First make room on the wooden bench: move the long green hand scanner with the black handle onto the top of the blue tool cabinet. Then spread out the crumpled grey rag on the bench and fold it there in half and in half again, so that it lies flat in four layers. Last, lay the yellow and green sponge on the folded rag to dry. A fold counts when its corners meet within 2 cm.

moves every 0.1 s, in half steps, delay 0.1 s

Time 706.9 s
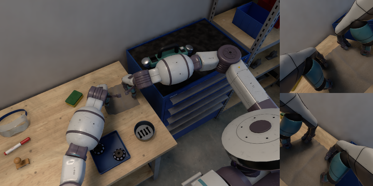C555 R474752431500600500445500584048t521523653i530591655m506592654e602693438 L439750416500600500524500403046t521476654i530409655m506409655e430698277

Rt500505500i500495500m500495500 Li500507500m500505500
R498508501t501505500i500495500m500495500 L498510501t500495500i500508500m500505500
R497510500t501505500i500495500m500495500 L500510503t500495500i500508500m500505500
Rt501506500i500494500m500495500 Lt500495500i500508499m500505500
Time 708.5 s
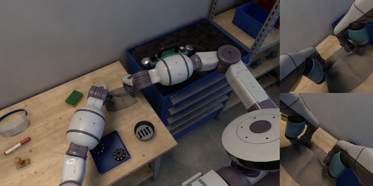C555 R473752431500600500445500584002t521543654i530564655m506567655e601693438 L440750416500600500524500403000t521454654i530435656m506434655e430698278

R498510504500500500500t500506500m500495500 Lm500506500
Rm500494499 Lt501491497i500508497m500502498
Rt502516495i500490496m500495498 Lt503478493i499516494m500505497
Rt503529489i499482493m501492496 Lt504466486i498523489m501508494
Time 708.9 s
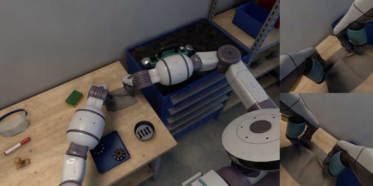C555 R473752431499600500445500584000t521544655i530562655m506561654e601693438 L440750416500600500524500403000t521454654i531437655m506437654e430698278

Rt505539483i498476489m501490494 Lt505462484i498525488m501509495
hold
R500510503
Lt505465484
hold
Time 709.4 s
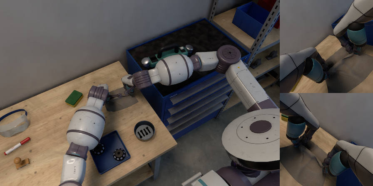C555 R473752431499600500445500584000t521545654i531561654m505559653e601693438 L440750416500600500524500403000t520452653i530435655m506438653e430698277

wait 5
R498508504 L496508501
R498506504 L496506501
R500504503 L497504502
R501500502500500500500 L498498501
R502484496493500497500 L499482496493500497500
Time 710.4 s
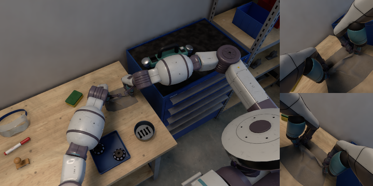C555 R473752431500600500445500584000t521545654i531561654m505559653e601693438 L440750416500600500524500403000t520452653i530435655m506438653e430698277

R506466491488500494500 L503466490487500495500
R508452484483500493500 L507454485481500494500
R511452480479500491500 L508452480480500492500
R510458476475500488500 L511454478476500490500
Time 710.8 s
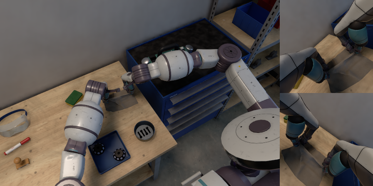C555 R475743427505599487445513583000t521545654i531561654m505559653e601690437 L441741413505599488524487404000t520452653i530435656m506438653e430694280

R510462473474500487500 L510462473471498486500e507466531
R512466472472500488500 L512466472469500487500
R512468472472500488500 L513466474472500488500
R511474478479500491500 L509472479477500492500
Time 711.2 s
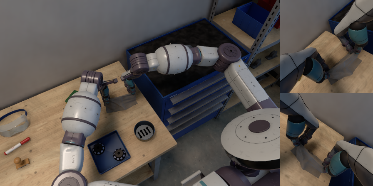C555 R478735420513594468448534578000t521545654i531561654m505559653e599689436 L445734406514594468522466409000t520452653i530435656m506438653e432688286

R506482484485500493500 L507482485484500494500
R501494492492500496500 L504492492490500497500
R500498497 L500498497496500498500
R500500500
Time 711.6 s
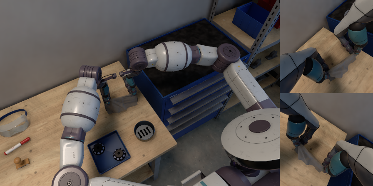C555 R479733418516591461449541575000t521545654i531561654m505559653e598689436 L446731403517591461521458411000t520452653i530435656m506438653e432687289

hold
hold
hold
hold
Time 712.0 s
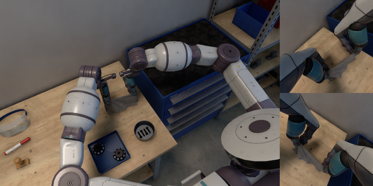C555 R479733418516591461449541575000t521545654i531561654m505559653e598689436 L446731403517591461521458412000t520452653i530435656m506438653e432687289

hold
hold
hold
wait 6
R492506520 L491506519
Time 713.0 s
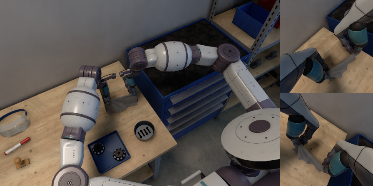C555 R479733418516591461449541575000t521545654i531561654m505559653e598689436 L446731403517591461521458412000t520451653i530435656m506438653e432687289

R483512539 L483512539
R478518552 L478518552
R476520556 L475522554e510496552
R476518553 L476522553
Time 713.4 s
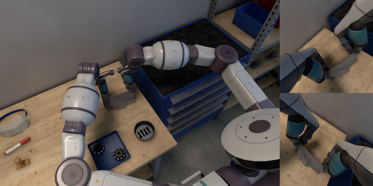C555 R475736428517591461449542575000t521545654i531561654m505559653e594691435 L441734413517590461520458412000t520451653i530435656m506438653e434687298

R477518551 L478518552
R478520552 L477522551
R476524553 L475524552
R477526551 L475526552
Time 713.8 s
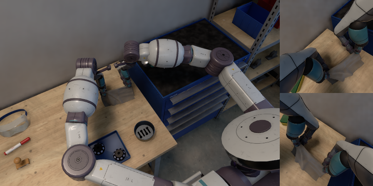C555 R470740439517591461449542575000t521545654i531561654m505559653e589694433 L436739425518590461520458412000t520451653i530435656m506438653e437689310

R479526549 L479526549e516508550
R479526547 L479526547e517504549
R481526545 L479526544
R482524540 L483526539
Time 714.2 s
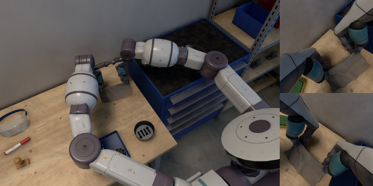C555 R465746450517590461449542575000t521545654i531561654m505559653e583697430 L432744435518590461520458412000t520451653i530435656m506438653e440691321

R484522536 L485524535
R486520529 L486520529
R488516525 L488516525
R493510515 L494508516
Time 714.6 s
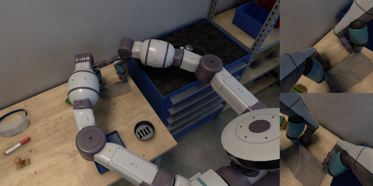C555 R462750457516591461449542575000t521545654i531561654m505559653e578700427 L429749442518590461520458412000t520452653i530435656m506438653e444694329

R498504504
hold
hold
hold
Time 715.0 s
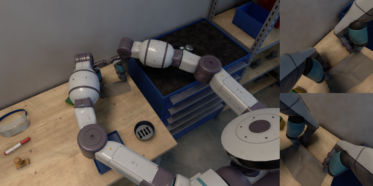C555 R462751457516591461449541575000t521545654i531561654m505559653e577700427 L429749443517591461520458412000t520452653i530435656m506438653e444694329

L498502501
hold
hold
hold
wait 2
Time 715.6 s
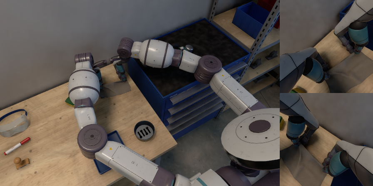C555 R462751457516591461449541575000t521545654i531561654m505559653e578700427 L428749443517591461520458411000t520452653i530435656m506438653e444694330

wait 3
R501498502t505537484i497478489m502493496
R500496503t503524490i498492496m501501498
R498494504t501502497i499508500m500514501
R497494502t500487499i499519500m499516501
R500496503t501484500i500520500m500517501
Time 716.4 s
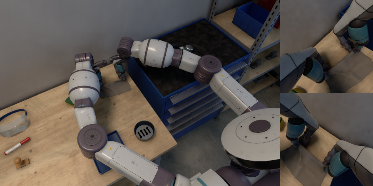C555 R461750458516591461449541575003t521546652i530569655m506570653e577699426 L428749443517591461520458412000t520452653i530435656m506438653e444694330

R501494504t501484501i500517499m500514501
R497478510503502500500t500494501i500506500m500508501
R494462512508504501500
R499454498511506502500
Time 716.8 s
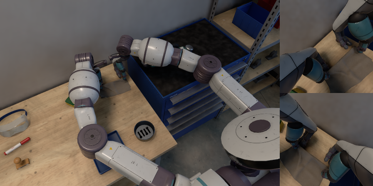C555 R461745460515592464450539577032t521532653i530584655m506583655e576696425 L428749443517591461520458412000t520452653i530435656m506438653e444694330

R509454481512508504500t500501500i500499500
R522462458515510504500
R530476435515510504500
R534490423515510504500
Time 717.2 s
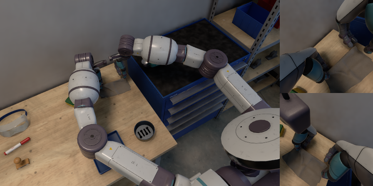C555 R464737451510596473454528584031t521533653i530584655m506584655e586690430 L428749443517591461520458412000t520452653i530435656m506438653e444694330

R532504421514510502500
R532516424514508502500
R528522429514508502500
R522520441508508501500
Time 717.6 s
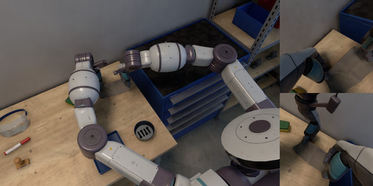C555 R471740436505599485460516590031t521533653i530584655m506584655e595687434 L428749443517591461520458412000t520452653i530435656m506438653e444694330

R516516457506506501500
R508508477
hold
R500500500499500498500
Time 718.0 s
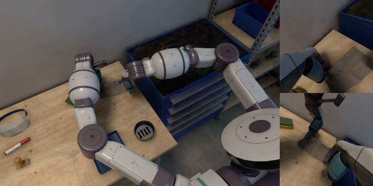C555 R473742430504599487462513592031t521533653i530584655m506584655e596687434 L428749443517591461520458411000t520452653i530435656m506438653e444694330

hold
R498504501
R495516503
R493530505e494506499
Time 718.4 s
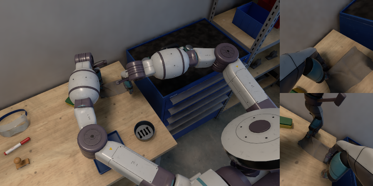C555 R473743430505599487462514592031t521533653i530584655m506584655e595687434 L428749443517591461520458411000t520452653i530435656m506438653e444694330

R495532503e494506499
R498526504e498510501
R500522503e502514503
R501522502 L502502499
